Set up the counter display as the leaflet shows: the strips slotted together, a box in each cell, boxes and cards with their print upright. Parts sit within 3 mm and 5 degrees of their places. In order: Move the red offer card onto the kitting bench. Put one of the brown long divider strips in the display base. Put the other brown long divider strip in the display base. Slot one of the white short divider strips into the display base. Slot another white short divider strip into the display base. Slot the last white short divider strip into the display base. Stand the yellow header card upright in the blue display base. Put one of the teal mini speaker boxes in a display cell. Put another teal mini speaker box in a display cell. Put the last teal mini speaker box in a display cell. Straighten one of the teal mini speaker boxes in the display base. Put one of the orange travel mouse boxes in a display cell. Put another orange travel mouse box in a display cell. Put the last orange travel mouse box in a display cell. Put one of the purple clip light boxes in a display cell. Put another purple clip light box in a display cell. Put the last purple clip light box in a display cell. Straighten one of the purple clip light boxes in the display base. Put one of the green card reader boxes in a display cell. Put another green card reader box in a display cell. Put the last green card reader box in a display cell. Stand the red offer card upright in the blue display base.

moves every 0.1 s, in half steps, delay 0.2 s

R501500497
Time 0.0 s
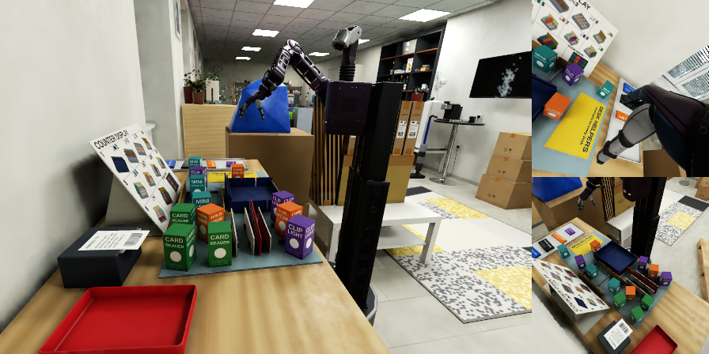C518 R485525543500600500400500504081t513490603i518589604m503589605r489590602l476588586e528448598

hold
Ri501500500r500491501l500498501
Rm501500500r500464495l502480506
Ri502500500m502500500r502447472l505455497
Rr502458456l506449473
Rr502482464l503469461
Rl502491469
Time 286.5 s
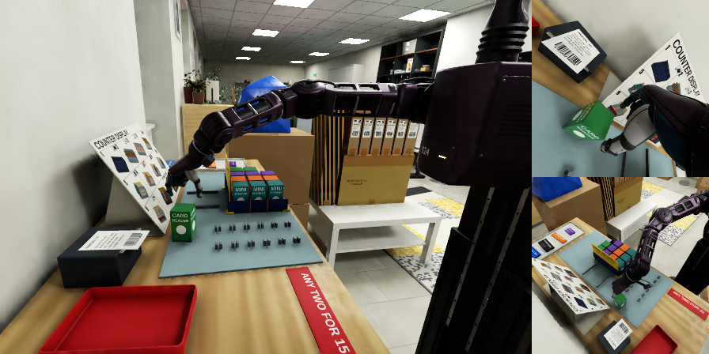C518 R447566404501598521400501501043t513501605i512577606m505536563r491534555l482533549e527503428

R502498499
hold
R501500497
R501512497
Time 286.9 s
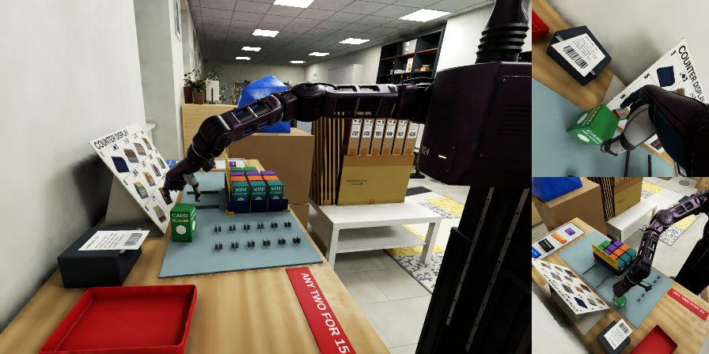C518 R447566404500598521400500500043t513501605i512577606m505536563r491534555l482533549e527504428

R502526499500498500500
R502532499
R502528499
R503516496
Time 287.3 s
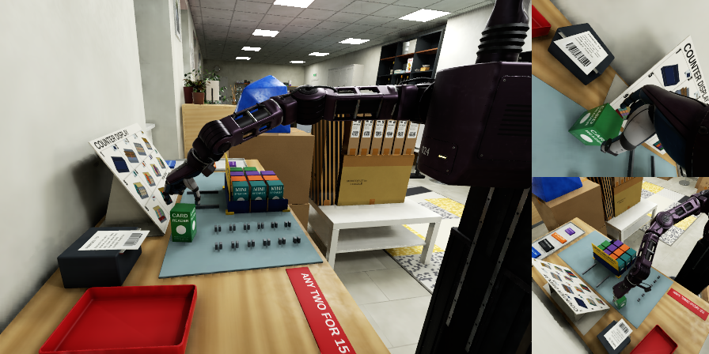C518 R447571404500598521400500499043t513501605i512577606m505536563r491534555l482533549e527507427

hold
hold
Rt500504500i500497500
R502500499
Rt500504500i500497500
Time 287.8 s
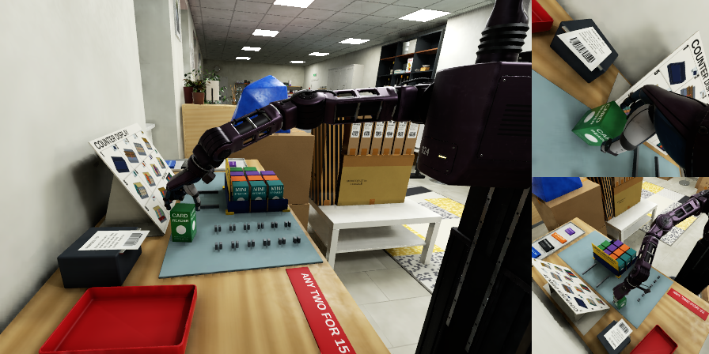C518 R447573404500598521400500499042t513502605i512576606m505536563r491534555l482533549e527508426

Rt500504500i500497500
Ri500497500
Rt500503500i500497500
Rt500503500i500497500
Rt500504500i500496500
Rt500501500i500499500
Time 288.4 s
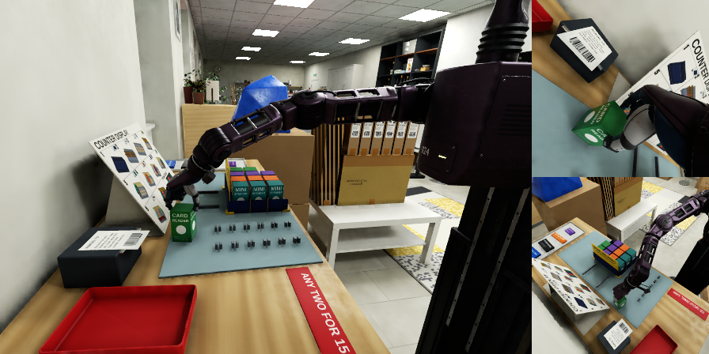C518 R447573404500598521400500499032t513508605i512570606m505536562r491534555l482533549e527509426

Rt501506500i501494500m500500499r500500499
Rt501512499i501488499m500500497r500500497l500500498
Rt501515498i501486498
Rm500500497
R504496498t501517498i502484498m500500497r500500498l501500498
R504478498r500500498e496480502
R502454499m500500497r500500498l501500498
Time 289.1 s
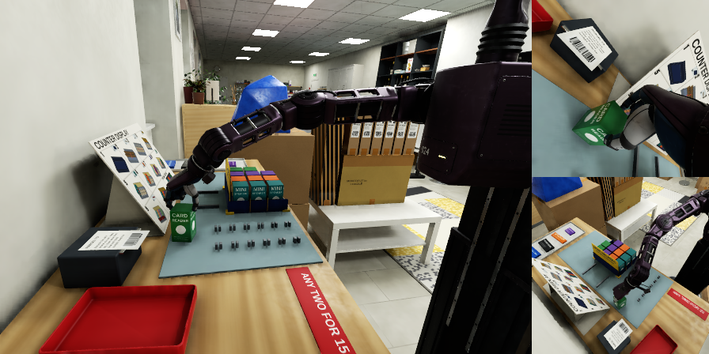C518 R447573404500598521400500499030t513510604i513569605m505537558r492534552l482533547e527508426

R502424499
R503404501m500500498r500500498l500500498
R511394513m500500498r500500498
R521400530500498500500e514428551
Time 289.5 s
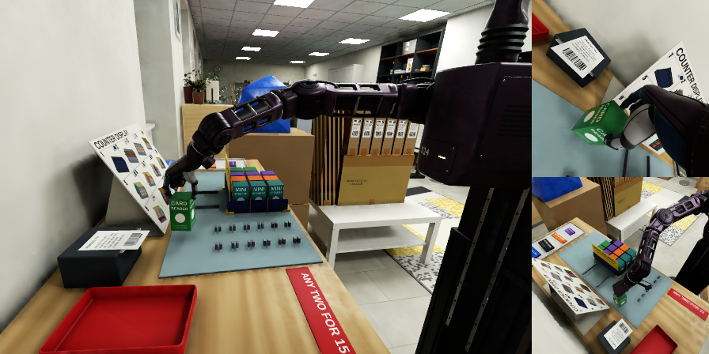C518 R447559404499598521400499499030t513510605i513569605m505537555r492533550l482533545e527499429

R534416555500496500500
R545436578499496498500t501516498m500501499r500501499l500501499
R552450588499496498500
R553454590499494498500
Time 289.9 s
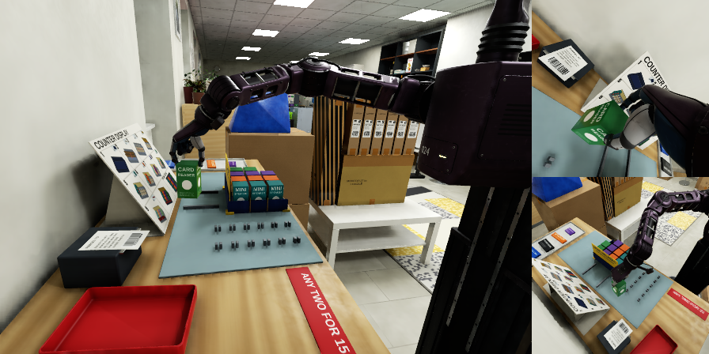C518 R453541415499598521400499497030t513510605i513569605m505537554r492534549l482534544e532485445

R553458590502494499500e555470589
R554462592502496499500i500484498r500501499l500501499e561474584
R554466592499496498500e564486580
R555474593499494498500e569494577
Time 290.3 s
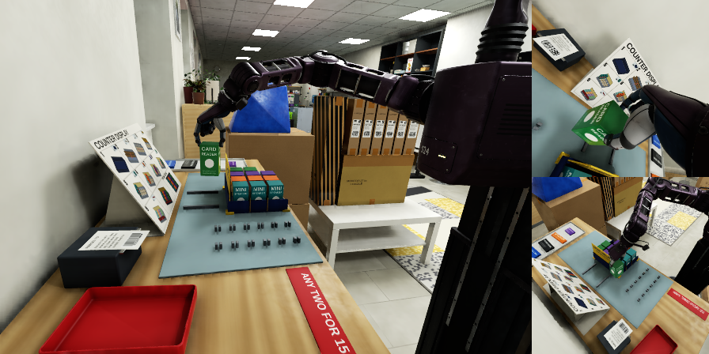C518 R463532435498598521400499493030t513510605i513569605m505538553r492534548l482535543e543479464

R557482597
R557490597502494499500i502484498r499501500
R558498596502494499500
R557504594500494500500
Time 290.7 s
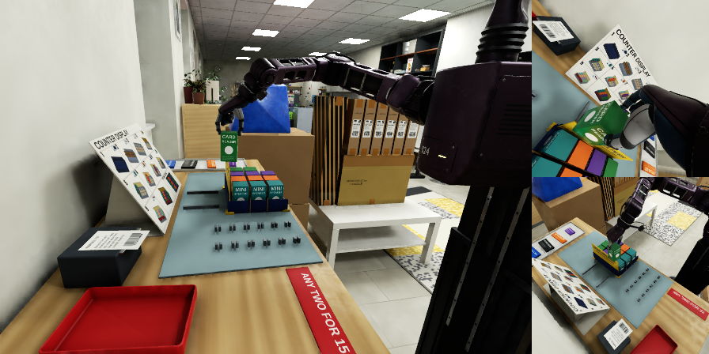C518 R475528455497598520401500489030t513510605i512569605m505538553r492535547l482535542e559479480

R556514595499496498500
R555522593499496498500
R554526592502496499500e569532535
R554530592502494499500e568530529
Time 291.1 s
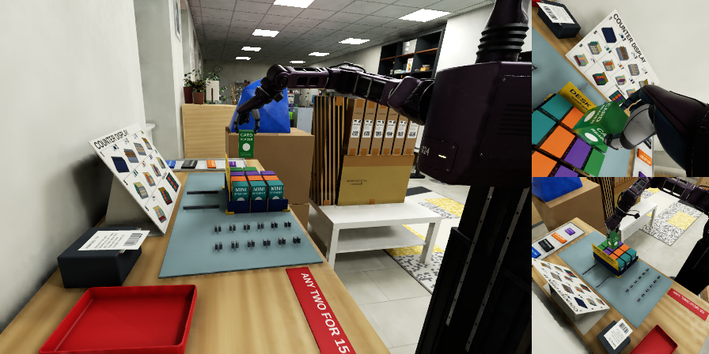C518 R486531476497598520401500485030t513510605i512569605m505538553r491536547l482535542e574487492

R553534590
R550538584500496500500
R540546567500496500500
R527556547
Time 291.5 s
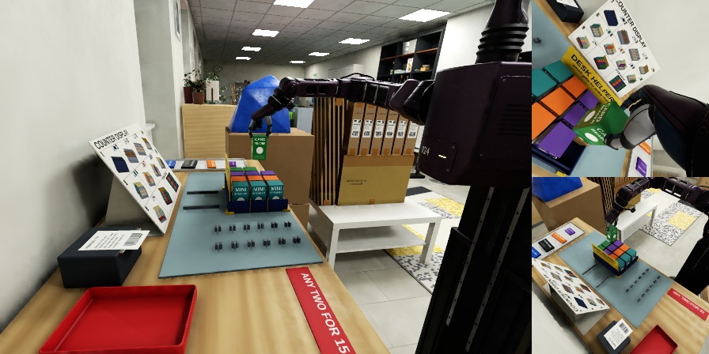C518 R497539495496598520402500482030t513510605i512569605m505538553r491536547l482535542e588494497

R514562524
R506564508
R503556501
R502544499
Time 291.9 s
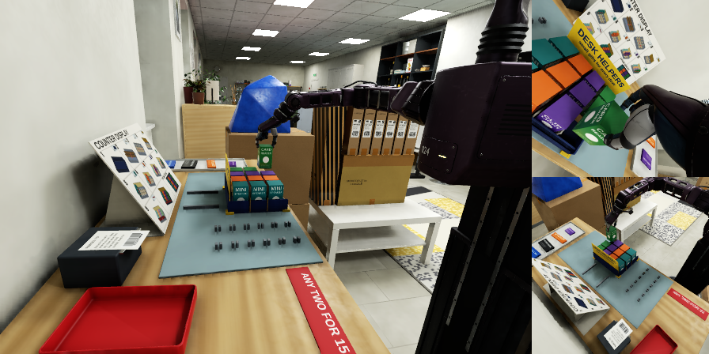C518 R501552502496598520402500481030t513510605i512569605m505538553r491536547l482535542e591498498

R501524497
hold
hold
hold
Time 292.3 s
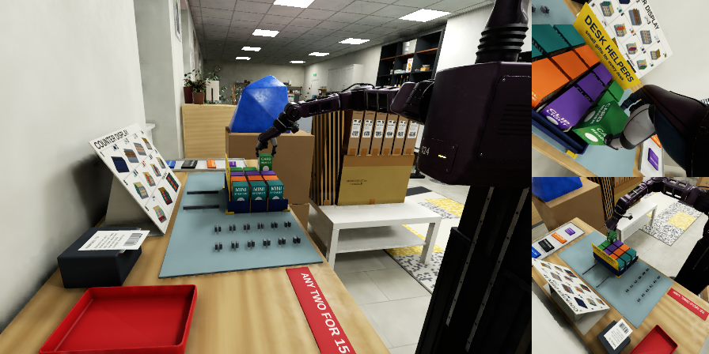C518 R501558502496598520402500481030t513510605i512569605m505538553r491536547l482535542e590499498

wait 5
R501500497500498500500
R500502496
R500506496
R501508497
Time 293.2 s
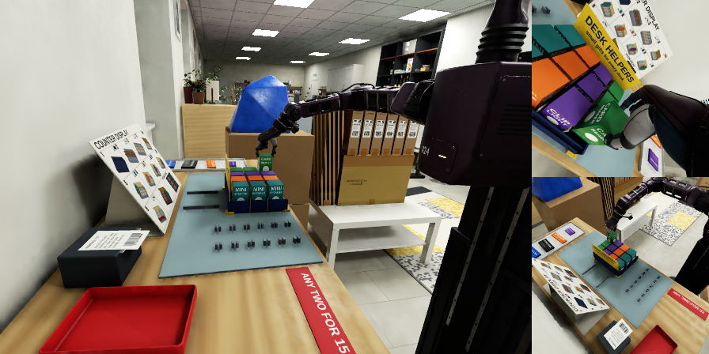C518 R500558502496598520402500480030t513510605i512569605m505538553r491536547l482535542e590499498

R501510497
R501510497
R501510497
R503510496
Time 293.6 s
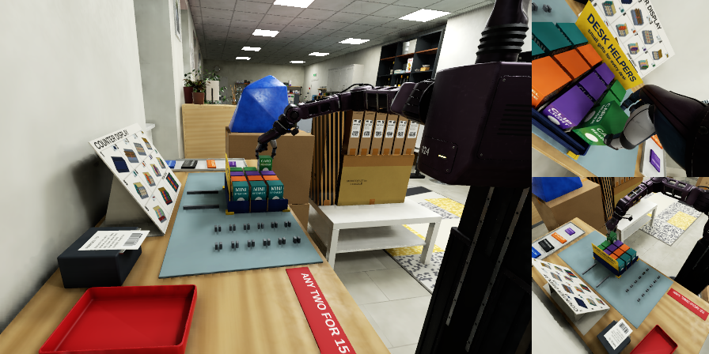C518 R500561502496598520402500480030t513510605i512569605m505538553r491536547l482535542e589499498

R504510498
R504510498501500502500
R504510498
R504510498499500503500t500516498m500500499
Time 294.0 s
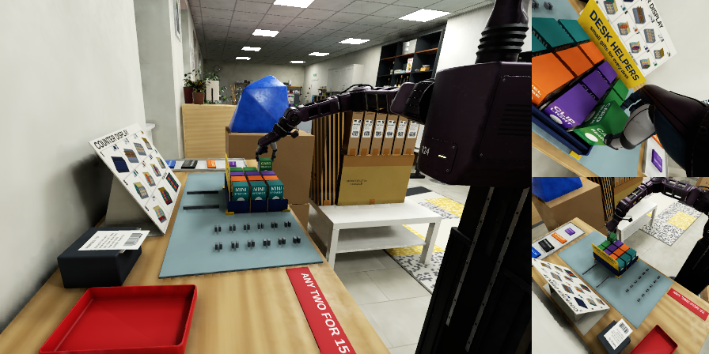C518 R501563502495598520402499480030t513510605i512569605m505538553r491536547l482535542e589500498

R503510496499500503500
R503510496
R503510496501500502500
R503510496500500504500
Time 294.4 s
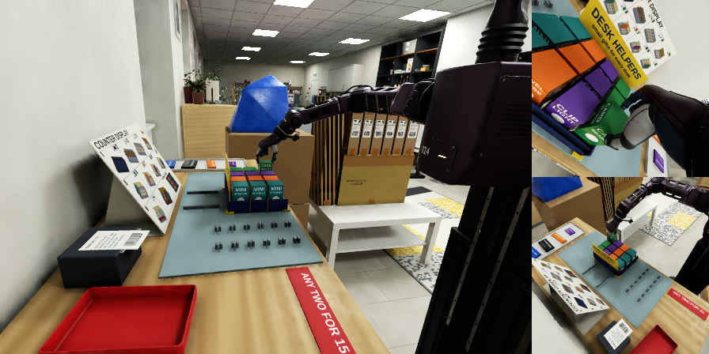C518 R501565502494598519402498480030t512510605i512569605m505538552r491536547l482535542e589500498

R503510496
R504510498
R502510499
R501510497
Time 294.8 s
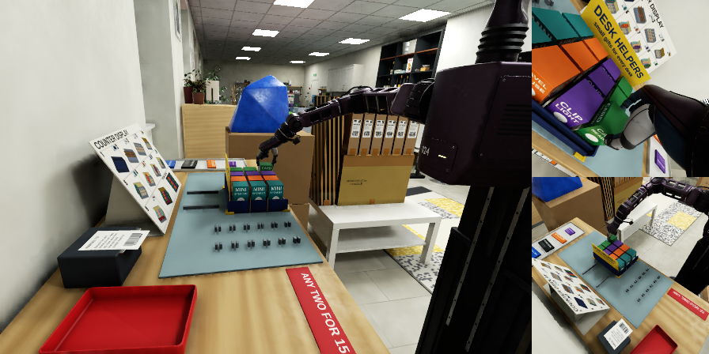C518 R502568502492598519402496480030t512510605i512569605m505538552r491536547l482535542e589501498

R500510496
R501510497
R501510497
R501510497
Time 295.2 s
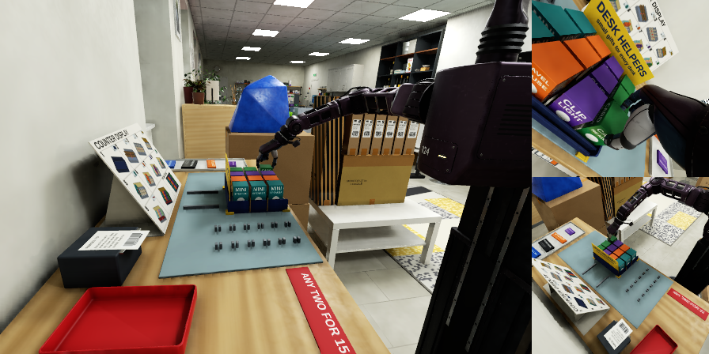C518 R502570502492598519402496480030t512510605i512569605m505538552r491536547l482535542e589502498

hold
hold
hold
Rt500508499i501492499
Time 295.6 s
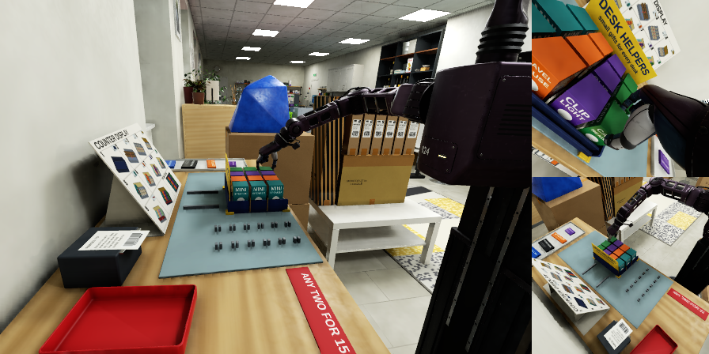C518 R501572502492598519402496480030t512510605i512569605m505538552r491536547l482535542e588502497

Rt499500500i500499500
R504498498t500498500i500502500
hold
hold
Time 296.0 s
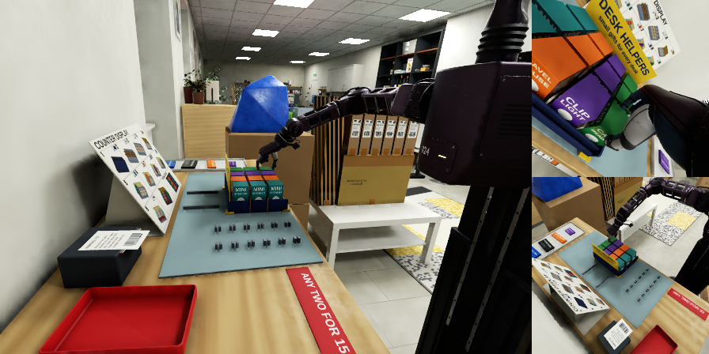C518 R502572502492598519402496480034t512508605i513571605m505538552r491536547l482535542e588502497

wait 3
R501496497
R501494497
R500490496
R500488496
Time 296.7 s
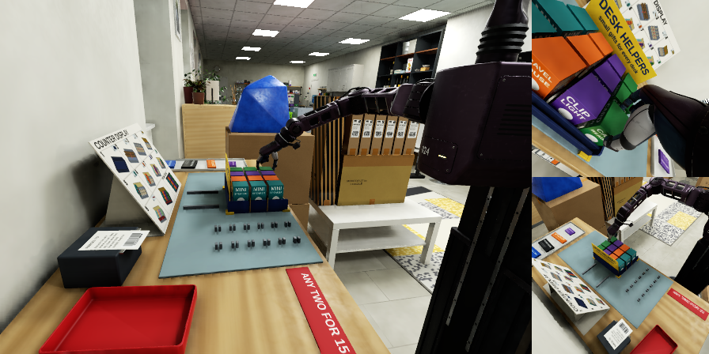C518 R502571502492598519402496480034t512508605i513572605m505538552r491536547l482535542e589502498

R500482496
R500472496
R502470472500492500500t500497500i500502500m500499503r500499502l500499501
R506476435499480498500m500499506r500499503l500498504
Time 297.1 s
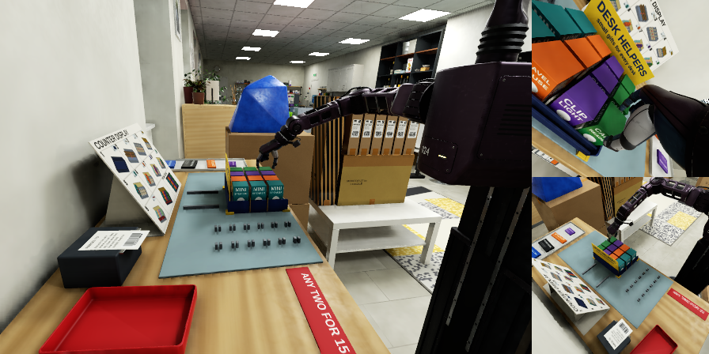C518 R502568502492598519402496480034t512508605i513571605m505538552r491536547l482535542e590501498

R508486403498472496500t500495500i500504500m500499507l500499503
R510496388498470496500m500500505r500499505l501499505
R512504383497468495500t500495500i500505500m500500504
R510504384497468495500r500499504l501499503
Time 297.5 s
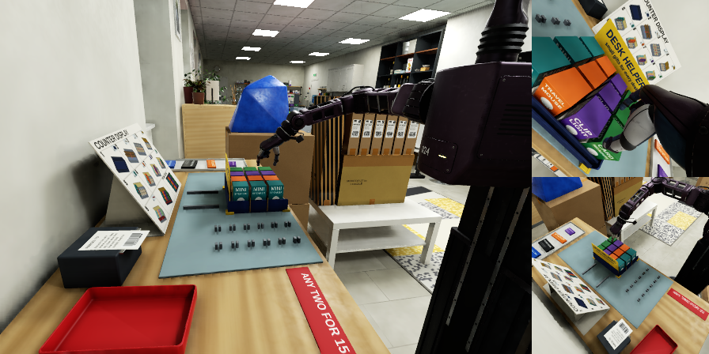C518 R503564488491598518406497466039t512504605i512575605m505536559r491535550l481534546e591501498

R512506383497466495500t500495500i500505500
R510506384497466495500l500500501
R509506382497466495500t500496500i500504500m500500501
R510506384497468495500
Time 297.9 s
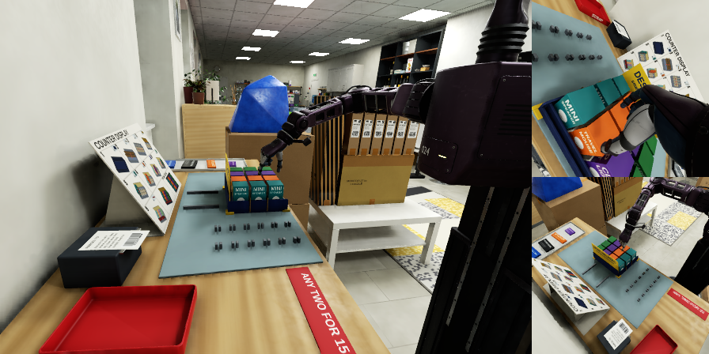C518 R505566464490599514417500444047t512499605i512580605m505536562r491533555l482533549e584500497

R510508384496468495500t500496500i500503500e443490479
R512510383496468495500
R511512386497468495500t500497500i500502500
R512516387498468496500
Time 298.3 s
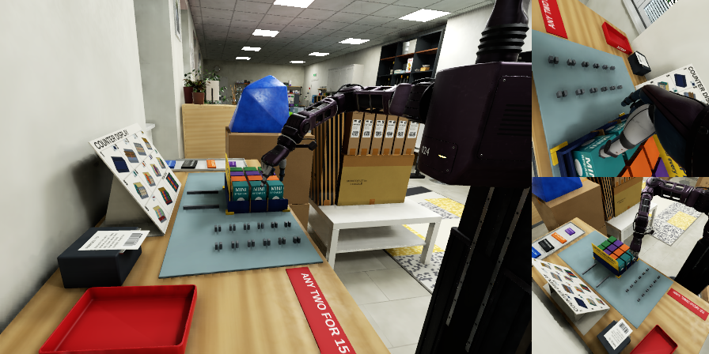C518 R507567439491599510433501426054t512494604i512585605m505536563r491533555l482533550e571499492

R511518386498468496500t501499500i501502500
R511518386497468495500i500502499
R511520386497468495500t500499500i500502499e423508440
R511522386496468497500e425508430
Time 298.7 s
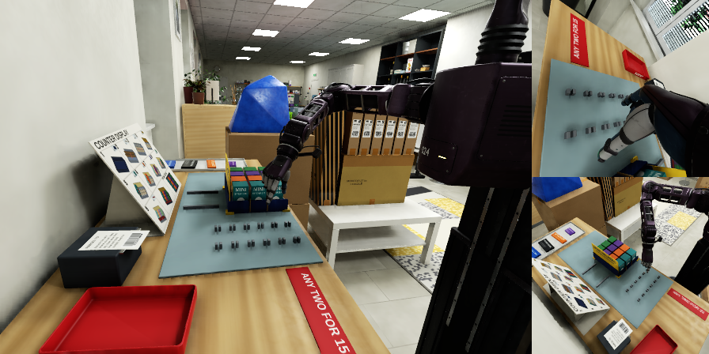C518 R510571416492599507452503413056t513492604i513586605m505536563r491533555l482533550e555501482

R512524387496468497500
R510526388498468496500
R510526388498468496500
R511528390497468495500
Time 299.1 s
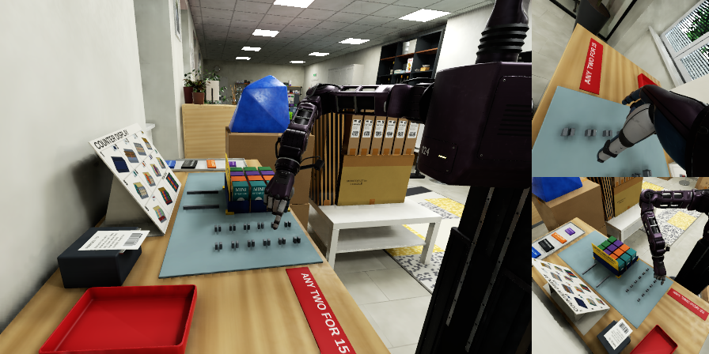C518 R512576392494600504474502404058t513491604i513587604m505536563r491533555l482533550e540503465

R512528387497468495500
R512528387496470497500
R510526393496470497500e476540405
R510526397498470496500
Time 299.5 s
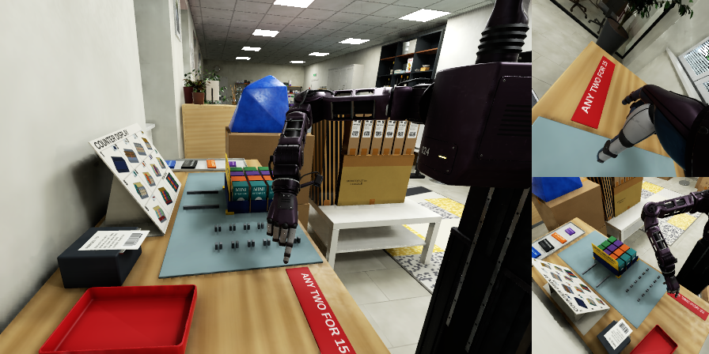C518 R514582368498600502497502400058t512491604i513587604m505536563r491533555l482533550e531511445

R509522413499476498500
R508516436497484499500
R505508464498490501500
R502504486
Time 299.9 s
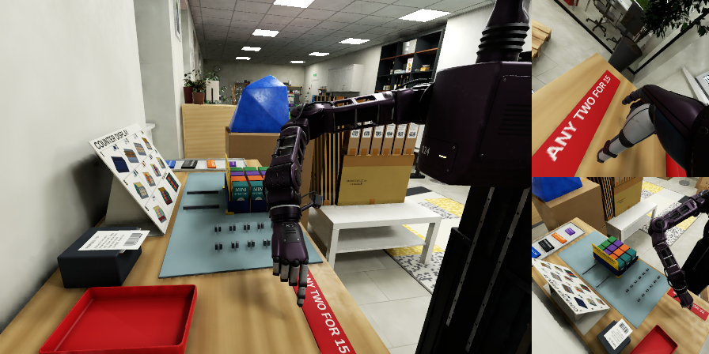C518 R516587347500600500518500402058t512491604i513587604m505536563r491533555l482533550e529519428

hold
hold
R502498499
R502506499
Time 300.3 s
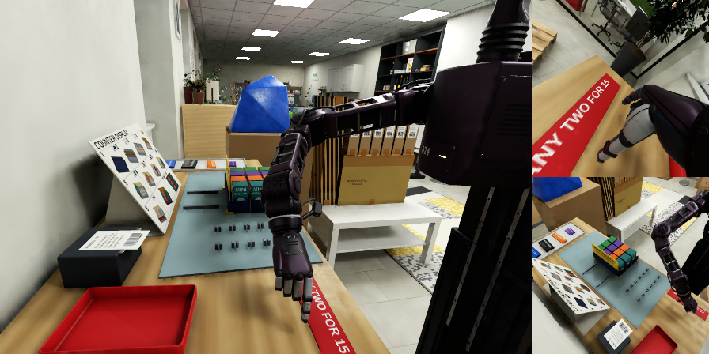C518 R516588345500600500520500402058t512491604i513587604m505536563r491533555l482533550e529521426

R504518498
R504524498
R504524498
R504518498
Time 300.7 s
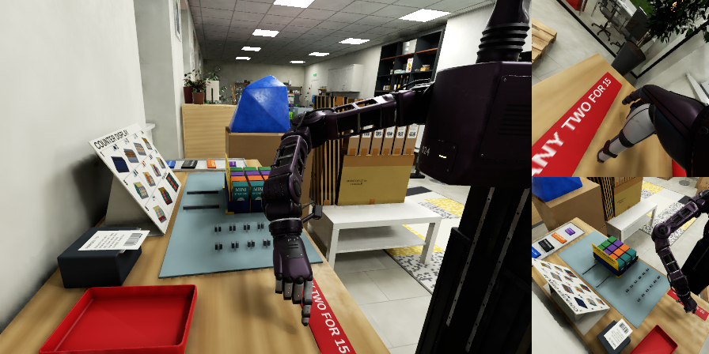C518 R516592345500600500520500402058t512491604i513587604m505536563r491533555l482533550e530523425

hold
hold
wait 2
R501500502
hold
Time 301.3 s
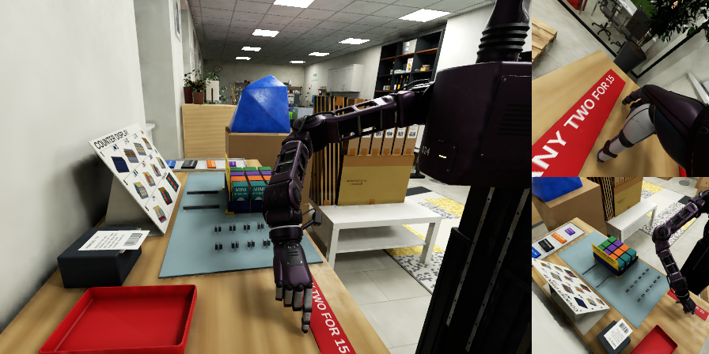C518 R516593345500600500520500402058t512491604i513587604m505536563r491533555l482533550e530524425

R503500501
hold
hold
hold
R502502499
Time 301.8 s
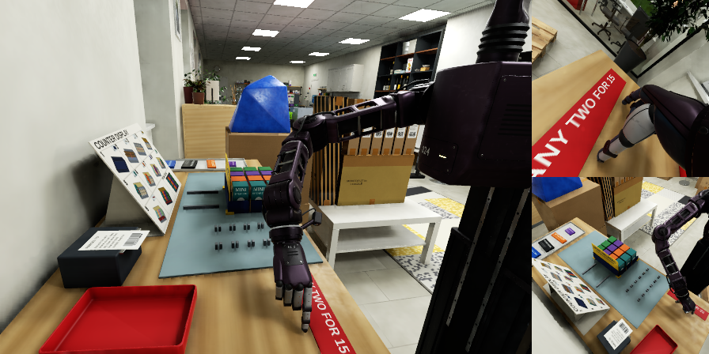C518 R516593345500600500520500402058t512491604i513587604m505536563r491533555l482533550e530524425

R502506499
R502508499
R501506497
R501506497
R502500499
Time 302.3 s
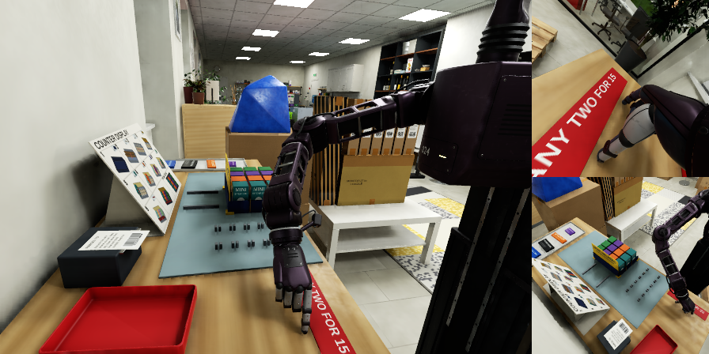C518 R516595345500600500520500402058t512491604i513587604m505536563r491533555l482533550e530525425

hold
hold
hold
hold
hold
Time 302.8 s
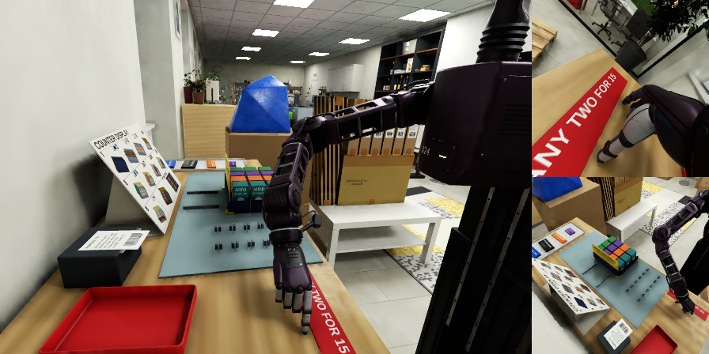C518 R516595345500600500520500402059t512491604i513587604m505536563r491533555l482533550e530525425

R509500500500496500500t501501500
R516500501500492500500
R521500498500490500500
R525498497500488500500
R529498495500486500500
R530500492500486500500
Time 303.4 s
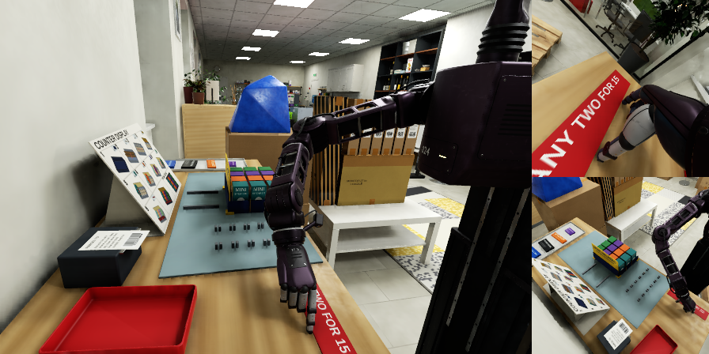C518 R519595346500600500525500403058t513491603i513587604m505536563r491533555l482533550e531526426

R531500491500484500500
R532500493500482500500
R531500496500480500500
R532500498500480500500
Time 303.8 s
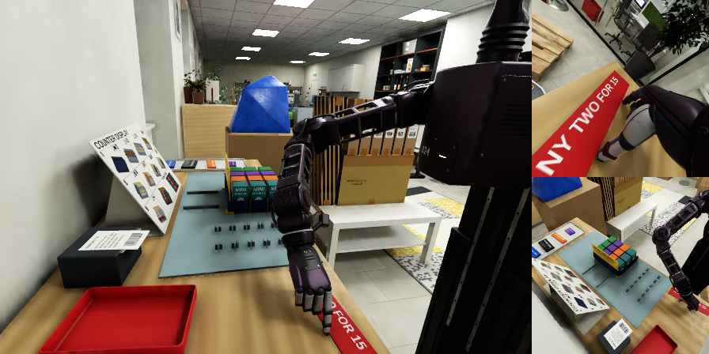C518 R526595344500600500536500407058t513491603i513587604m505536563r491533555l482533550e531527425

R530500498500480500500t499499500
R529500499502482499500
R526500498501484497500
R524500499499484498500t500501500e499498494
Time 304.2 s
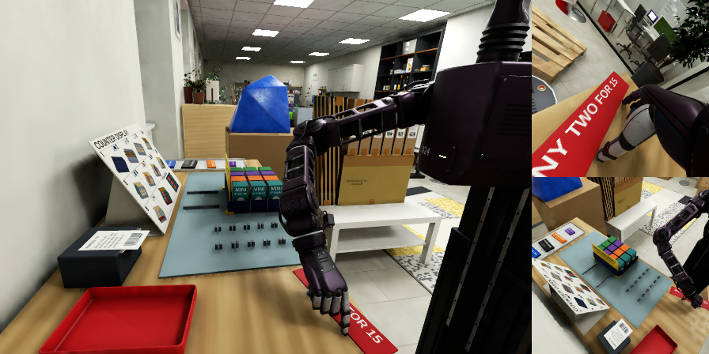C518 R532595344499600500549500413059t512490603i513587604m505536563r491533555l482533550e531528424

R521500498500486500500
R517500498500490500500
R511500499500494500500t501501500
hold
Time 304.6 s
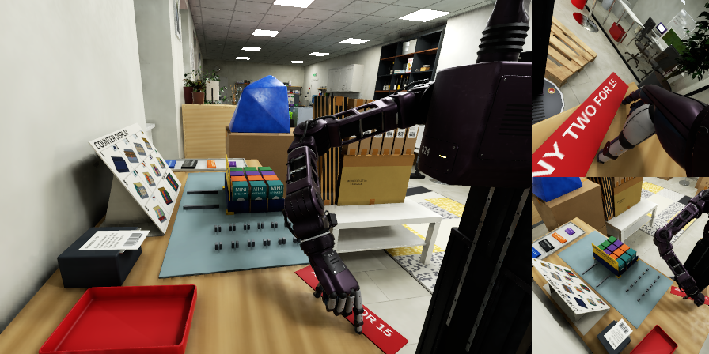C518 R536595344500600500558500419058t512491603i513587604m505536563r491533555l482533550e531527422

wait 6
Rt500500499
Rt501502500
hold
Rt500500501
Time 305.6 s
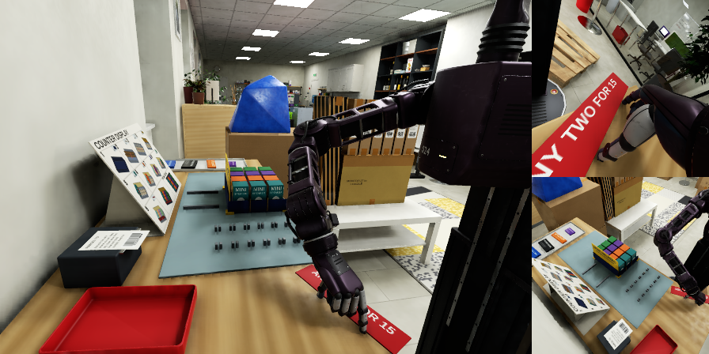C518 R537595344500600500559500420057t513492603i513587604m505536563r491533555l482533550e531528422

Rt499499500
Rt499498500
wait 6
Rt500501500
hold
Rt500502500
hold
hold
Rt501502500
hold
Rt501502500
hold
hold
Rt500501500
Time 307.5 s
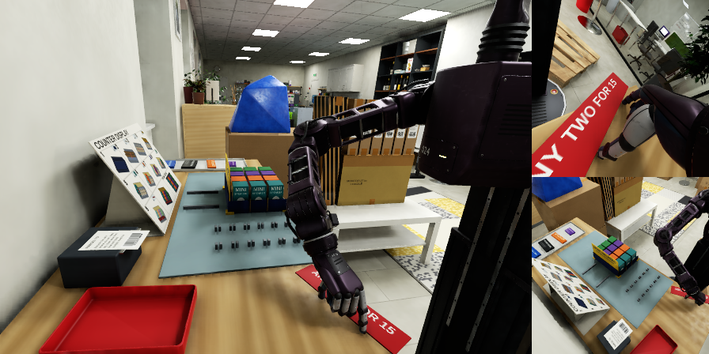C518 R537595344500600500559500420054t514495603i513587604m505536563r491533555l482533550e531528422

hold
Rt500501501
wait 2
R502500499
R504500498t499500499
R509500500
R516500501
R516500501t500498500
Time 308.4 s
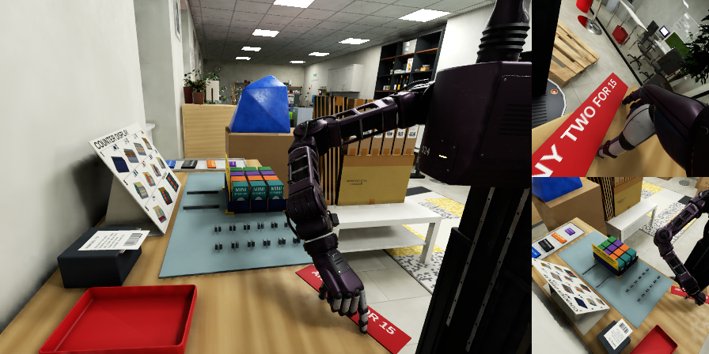C518 R537595344500600500559500420054t513495604i513587604m505536563r491533555l482533550e531527422

R513500500t500497500
R503496496t500497500
R497494495t500498500
R497496495
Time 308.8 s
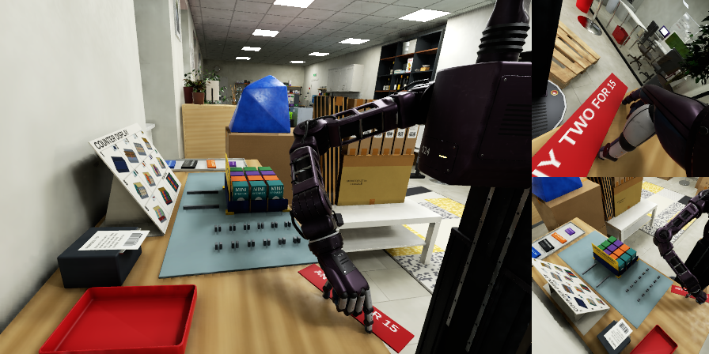C518 R540595345500600500559500420056t512493603i513587604m505536563r491533555l482533550e531527423

hold
hold
hold
hold
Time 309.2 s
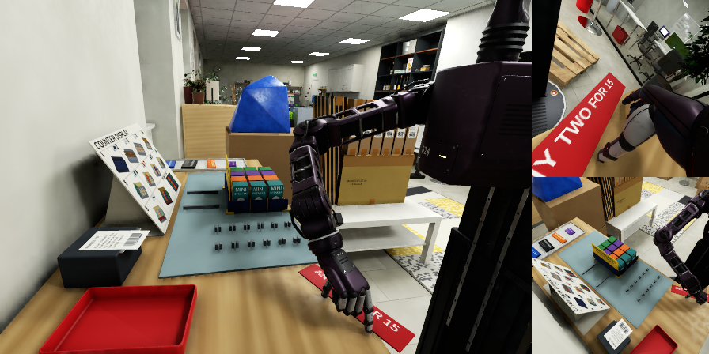C518 R539594344500600500560500420058t512491603i513587604m505536563r491533555l482533550e531527422

R502490499e500490500
R502474499e500474500
R502460499e500458500
R502450499e498450501
R502446499e498450501
R502448499e498452501
